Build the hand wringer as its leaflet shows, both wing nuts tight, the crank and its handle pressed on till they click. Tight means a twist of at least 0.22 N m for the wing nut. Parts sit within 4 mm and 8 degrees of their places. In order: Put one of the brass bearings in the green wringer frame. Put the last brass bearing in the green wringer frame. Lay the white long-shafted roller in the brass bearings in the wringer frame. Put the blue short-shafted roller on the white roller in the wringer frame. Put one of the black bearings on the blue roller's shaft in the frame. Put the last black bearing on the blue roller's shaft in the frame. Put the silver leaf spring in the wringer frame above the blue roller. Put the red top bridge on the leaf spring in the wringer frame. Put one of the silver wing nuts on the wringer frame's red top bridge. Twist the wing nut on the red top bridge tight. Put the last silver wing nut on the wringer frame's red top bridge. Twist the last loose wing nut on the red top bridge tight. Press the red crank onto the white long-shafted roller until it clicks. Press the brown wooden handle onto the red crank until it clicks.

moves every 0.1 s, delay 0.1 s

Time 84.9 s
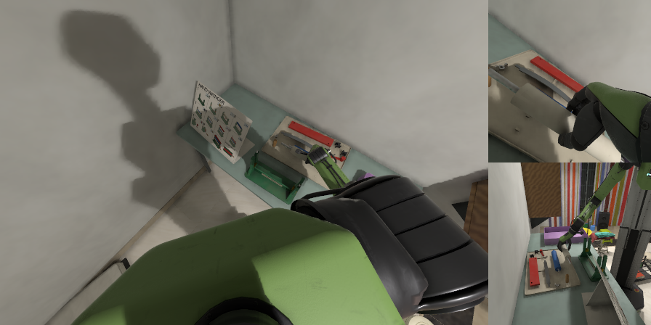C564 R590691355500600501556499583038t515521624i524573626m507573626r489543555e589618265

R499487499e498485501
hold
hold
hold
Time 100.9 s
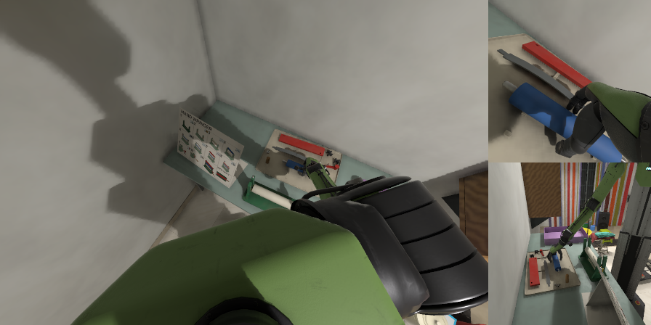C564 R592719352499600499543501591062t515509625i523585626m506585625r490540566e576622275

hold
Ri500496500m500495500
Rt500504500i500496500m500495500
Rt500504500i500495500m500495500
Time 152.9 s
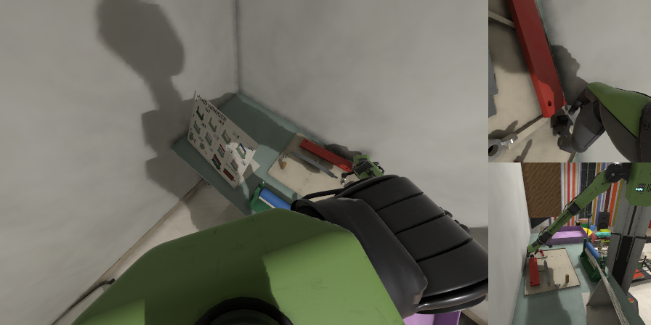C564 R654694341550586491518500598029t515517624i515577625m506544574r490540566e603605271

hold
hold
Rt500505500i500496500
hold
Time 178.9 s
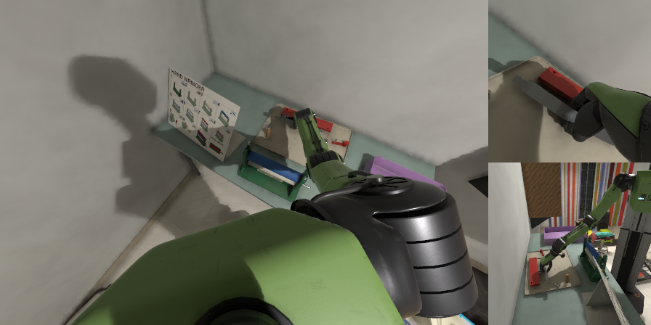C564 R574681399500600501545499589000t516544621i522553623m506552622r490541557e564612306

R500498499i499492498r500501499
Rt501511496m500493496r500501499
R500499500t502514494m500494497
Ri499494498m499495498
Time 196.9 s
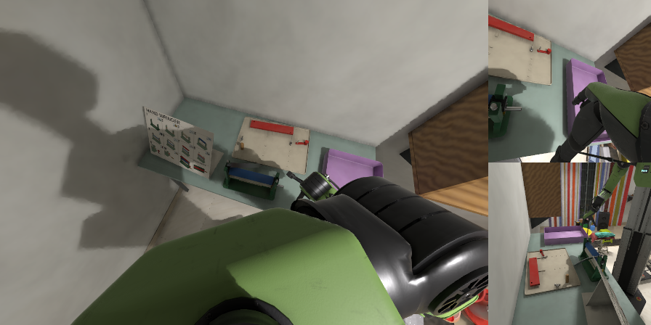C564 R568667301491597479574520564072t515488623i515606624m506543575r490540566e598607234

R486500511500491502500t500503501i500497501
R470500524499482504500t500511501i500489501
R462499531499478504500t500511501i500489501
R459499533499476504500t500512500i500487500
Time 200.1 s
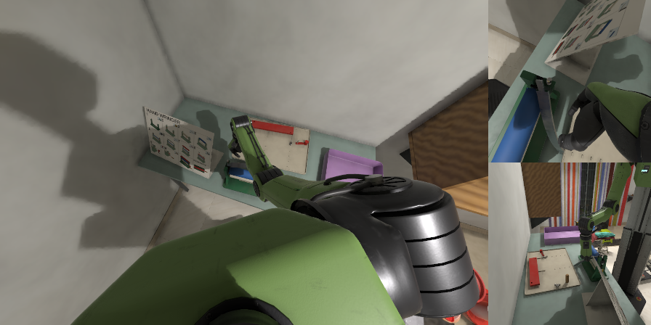C564 R501684354546584471426554541024t515520624i515574625m506543575r490540566e524619295

hold
R504507497t500505500i500496500
R509515495500499499500
R510517494i500496500
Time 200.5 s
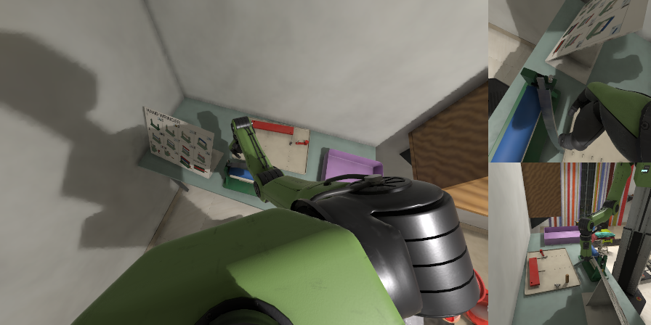C564 R502686353546584471427554540021t515522624i515572625m506543575r490540566e524620294

R509515495500499499500t500503500i500496500
R508514495500499499500t500503500i500496500
R506513495t500503500i500496500
R505510496500500499500m500500499
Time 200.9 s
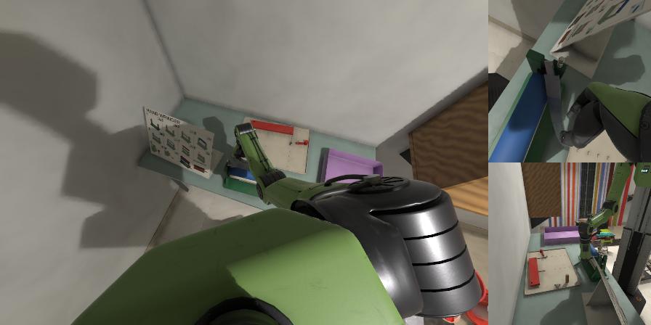C564 R506693351548583472427556539014t515526624i516568625m506543575r490540566e526621293

R505508497t501510498i501490498m500500497r500500498
R504506498t500502499i500497499m500501500r500499500
R503504499t500509498i501491498m500500499r500500499
Rt499496501i499504501m500500502r500500501
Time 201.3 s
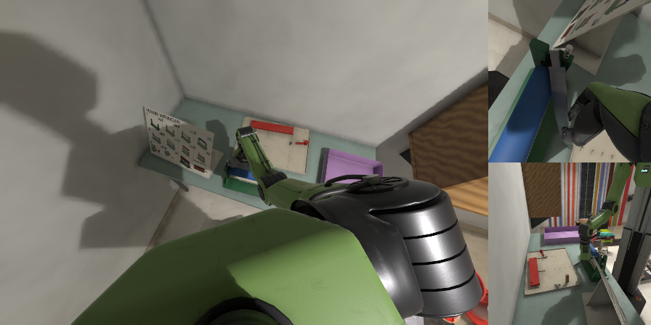C564 R508696350549583472427556539006t516532623i516561624m506544573r490540565e527622292

Rm500500501
hold
hold
R499501499t500504500i500497500
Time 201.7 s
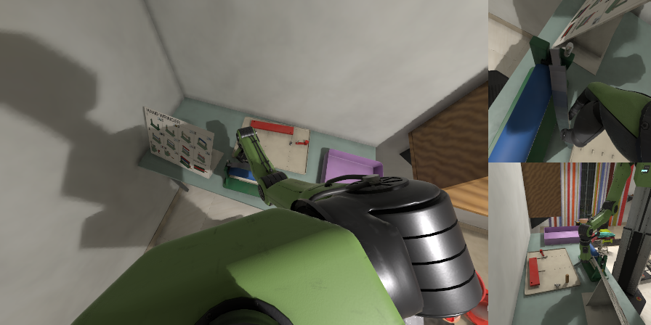C564 R508696350549583472427556539010t515529624i515564625m506544574r490540566e528622292

R499502498t500505500
Ri500496500
Rt500503500i500496500
Rt500503500i500496500
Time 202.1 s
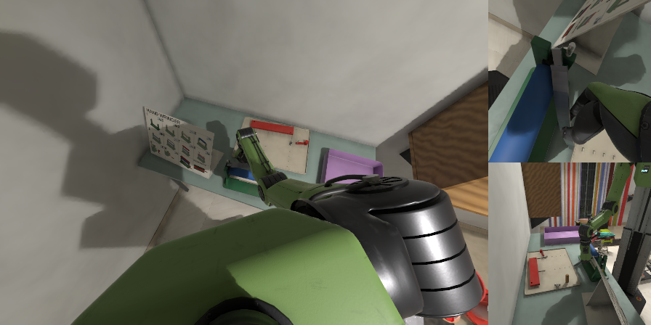C564 R508697349549583472427556539004t515534624i516561625m506544574r490540566e527622292

Rt500503500i501496500
Rt500503500i501496500
Rt500503500i501496500
Rt500503500i500496500
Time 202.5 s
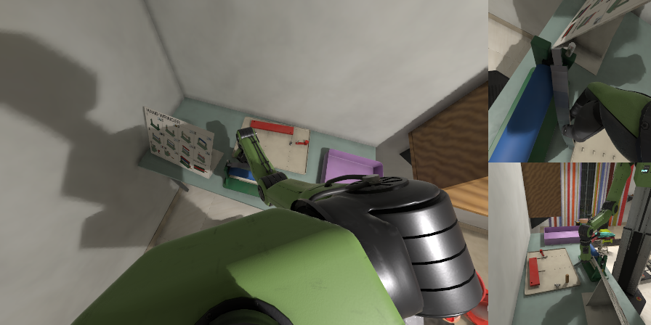C564 R508697349549583472427556539000t515537624i517556625m506544574r490540566e527622292

Rt500500501i500496500
Rt500504498i500495498
Rt501514494i502487494m500500497r500500498
Rt502524489i504479489r500500497
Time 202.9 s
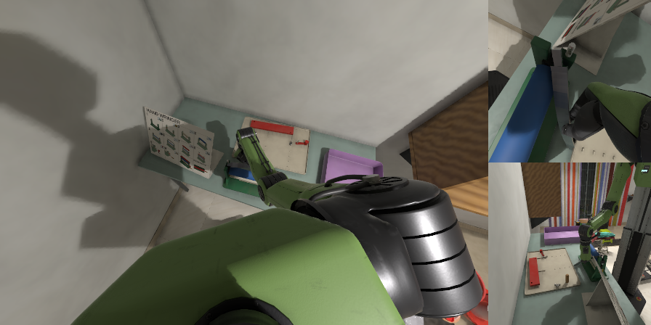C564 R508697349549583472427556539000t515538624i516553625m506544574r490540566e527622292

Rt503524490i504477489m500500497r500500497
Rm500500497r500500497
Rt504522491m500500497r500500497
Ri504477488m500500497r500500497
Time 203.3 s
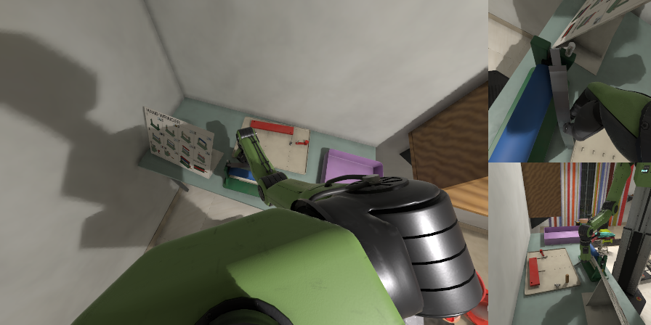C564 R508697349549583472427556539000t515541623i518553625m506544570r490540562e527622292

R500499500m500500497r500501497
R501493500
R502486501m500500497r500501498
R503483501
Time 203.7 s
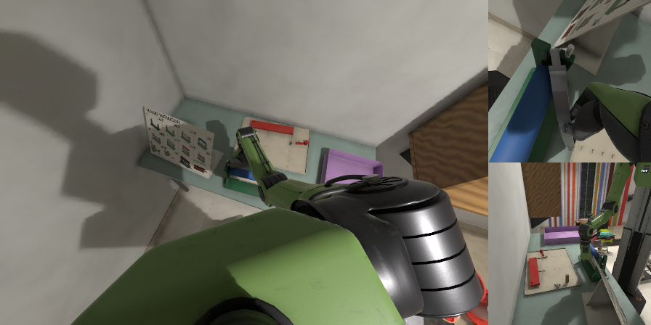C564 R508695349549583472427556539000t514540623i516553625m506544566r490541558e528622291

R503482501m500500497r500501498
R504479501502500500500
R506477501504499500500
R509480500509498501500
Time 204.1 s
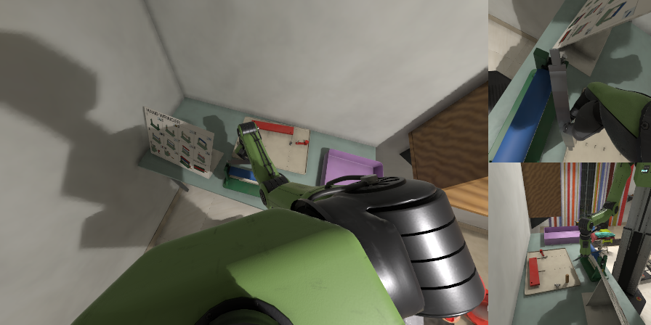C564 R510686350549583474427555541000t514540623i516553625m506544563r490542556e529623289

R512483500515497502500
R516484499517496502500
R517483498517495501500
R518483498517494500500
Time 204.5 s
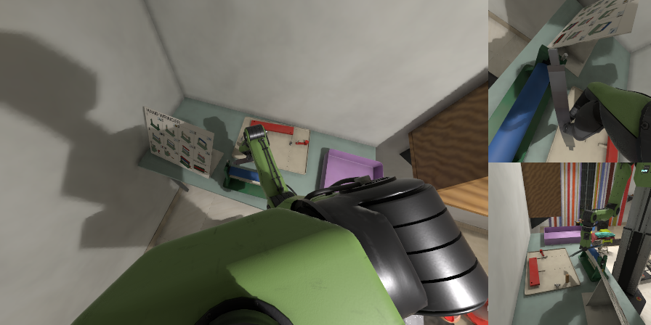C564 R515679351547588495423543548000t514540623i516553625m506544563r490542556e535628278

R519482498517494499500
R520481498516493498500
R521481498516493496500
R522482496515492495500
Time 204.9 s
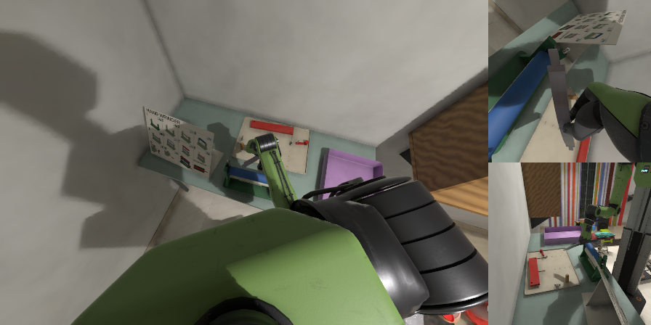C564 R524671351547585523419532549000t514540624i516553625m506544563r490542556e543631265

R523482494514491494500
R525484492513491492500
R526487491512490491500
R526490489510489490500
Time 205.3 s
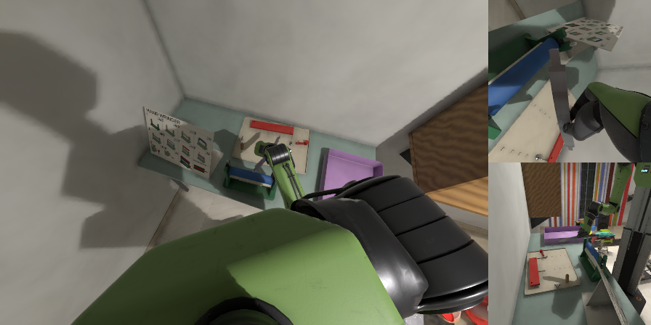C564 R534663349550573546416530544000t514540624i516553625m506544563r490542556e555630253

R527492488508489489500
R526495488507488488500
R524497488506488488500
R523498487505488488500
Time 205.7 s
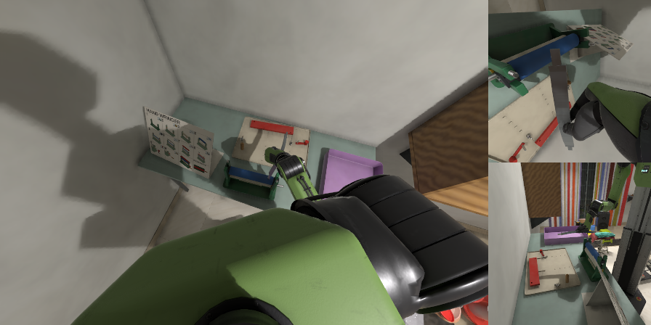C564 R545660344552557564415540533000t514540624i516553625m506544563r490542556e570626244

R521499487505487488500
R519500487504487488500
R518501487503487488500
R516501487503486489500
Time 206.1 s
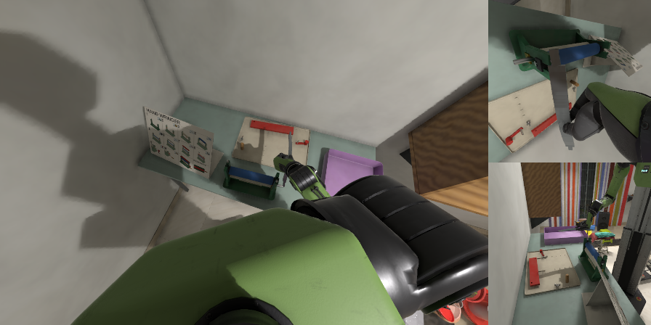C564 R554659339546544577418553519000t514540624i516553625m506544563r490542556e584618237

R514501487503486490500
R512501487502486490500
R510501486502485490500t505522490m500501499r500501500
R508500485502484491500
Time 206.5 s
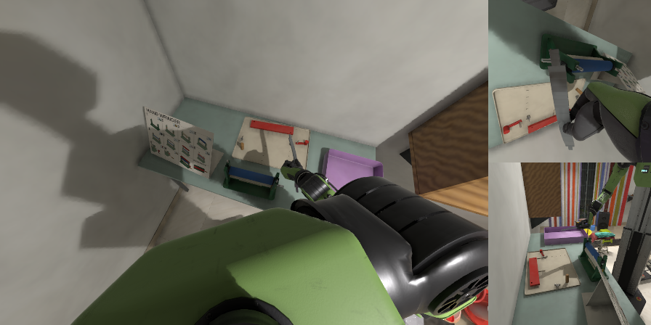C564 R559659334534534588424565504000t514540624i516553625m506544563r490542556e597608234

R507500485501484491500
R506501484501484492500
R505501484501484493500
R503501483501484493500
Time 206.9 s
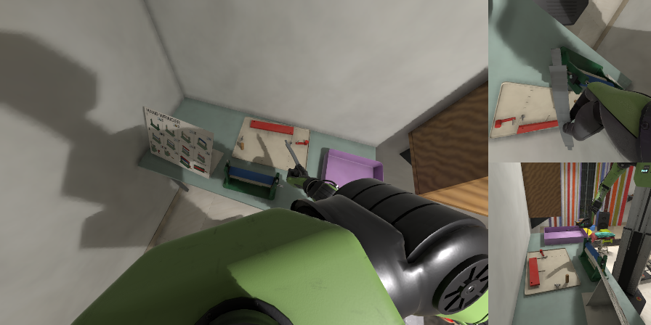C564 R562659327515529594434574488000t515540623i516553625m506545562r490543556e607597233

R502500482500483493500
R501500481500483494500
R500500480500483495500
R499501478500483496500
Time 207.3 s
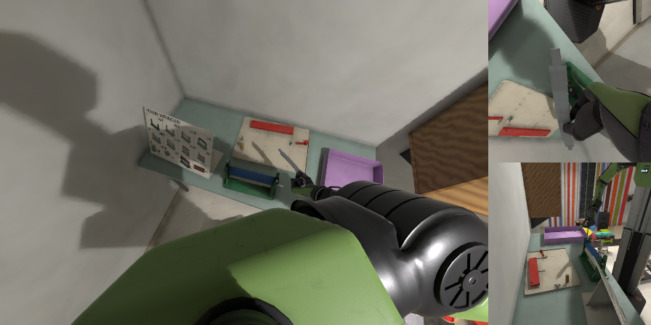C564 R562660319493528596447580473000t515540623i516553625m506545562r490543556e615585235

R498500478500484497500
R499500486500490499500
R499500495500496500500
hold
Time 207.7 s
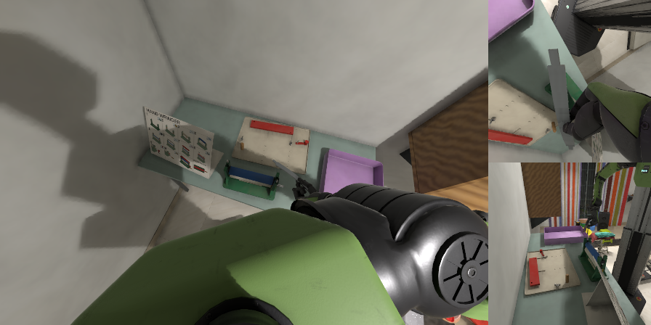C564 R561660311476529593456582463000t515540623i516553625m506545562r490543556e620577238

hold
hold
hold
B500500503
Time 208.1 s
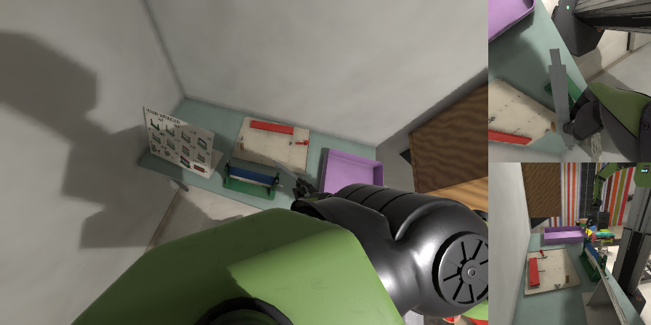C564 R561660311476529593456582463000t515540623i516553625m506545562r490543556e620577238

B500500512
B500500525
R499499501 B500500538
B500500550
